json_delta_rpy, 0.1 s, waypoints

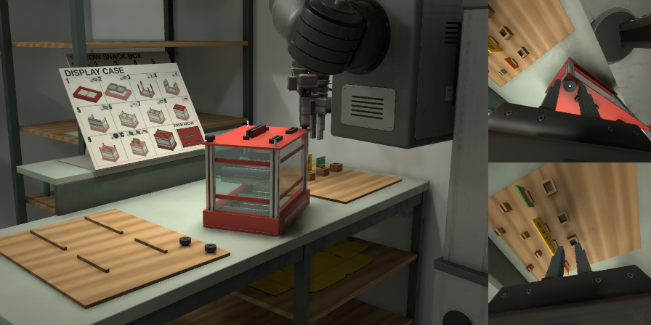R 643 -318 147, 0 0 -100, -100 0 0, 20. L 471 -94 237, 0 0 -100, -80 60 0, 33. Base. Camera -587 957 454, 76 -61 -22, -63 -78 0

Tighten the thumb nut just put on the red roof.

{"right": {"position": {"x": 0.2, "y": 0.4, "z": 0.5}}, "left": {"position": {"x": -0.2, "y": 0.1, "z": -0.2}, "rotation": {"roll": 0.0, "pitch": 0.0, "yaw": 17.3}}}
